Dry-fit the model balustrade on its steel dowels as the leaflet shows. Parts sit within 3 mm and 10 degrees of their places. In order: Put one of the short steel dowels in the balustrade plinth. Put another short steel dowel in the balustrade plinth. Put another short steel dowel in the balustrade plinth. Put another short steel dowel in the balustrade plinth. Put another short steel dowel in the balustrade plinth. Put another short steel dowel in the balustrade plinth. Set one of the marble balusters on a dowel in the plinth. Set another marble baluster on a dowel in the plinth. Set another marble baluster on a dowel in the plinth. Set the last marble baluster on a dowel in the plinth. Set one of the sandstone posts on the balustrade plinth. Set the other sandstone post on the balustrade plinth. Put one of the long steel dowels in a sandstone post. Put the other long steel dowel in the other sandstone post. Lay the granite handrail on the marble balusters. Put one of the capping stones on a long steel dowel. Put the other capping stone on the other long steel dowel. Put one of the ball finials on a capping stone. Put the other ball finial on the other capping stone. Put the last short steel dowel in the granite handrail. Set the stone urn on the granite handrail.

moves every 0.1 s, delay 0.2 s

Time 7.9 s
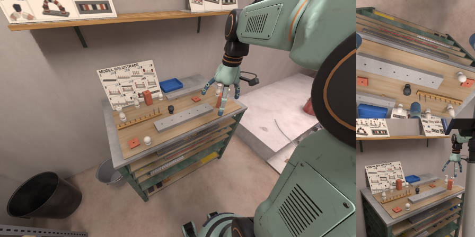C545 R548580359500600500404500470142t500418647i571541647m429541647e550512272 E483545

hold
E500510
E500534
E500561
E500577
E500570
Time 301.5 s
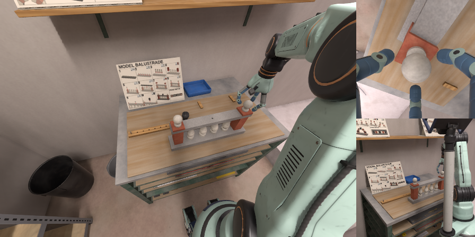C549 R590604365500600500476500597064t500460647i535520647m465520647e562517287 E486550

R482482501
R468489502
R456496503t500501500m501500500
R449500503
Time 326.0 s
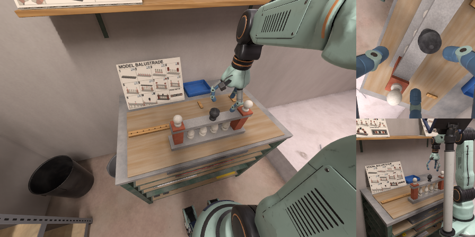C549 R556588349500600500476499597082t500451647i542525646m458524647e552510264 E486550

R544494481t500487500i512507500m488507500
R543494482t500495500i505503500m496502500
R544495483t500485500i513508500m487507500
R544496484t500497500i503502500m497502500
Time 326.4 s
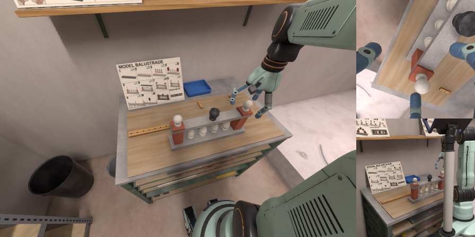C549 R578585340499600501476499597106t500439647i553530647m447530647e551509258 E486550

R541496485t500485500i512507500m488507500
R536495487t500497500i503501500m497502500
R530496489t500490500i511506500m489506500
R523497491t500498499i503501499m497502499
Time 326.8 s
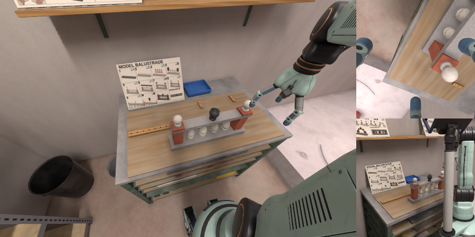C549 R593583334499600501476499597127t500428647i562536647m439535647e551509259 E486550

R516498494t500492499i507504499m493504499
R509498496
R504499498
hold
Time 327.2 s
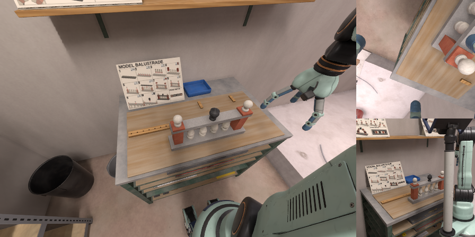C549 R602582330500600500476500597142t500419646i570540646m430540646e552509260 E486550

hold
hold
hold
hold
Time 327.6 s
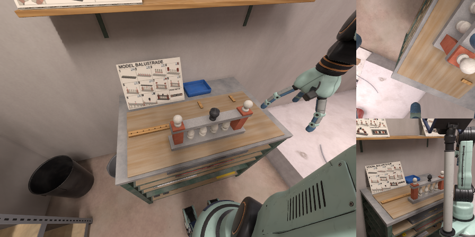C549 R603581330500600500476500597142t500418646i571541646m429541646e552509260 E486550

hold
hold
hold
hold
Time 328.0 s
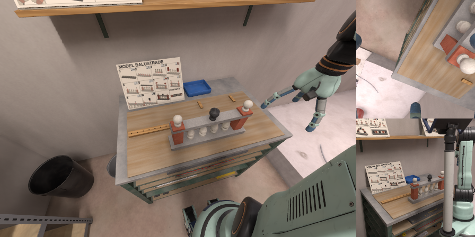C549 R603581330500600500476500597142t500418646i571541646m429541646e552509260 E486550

done
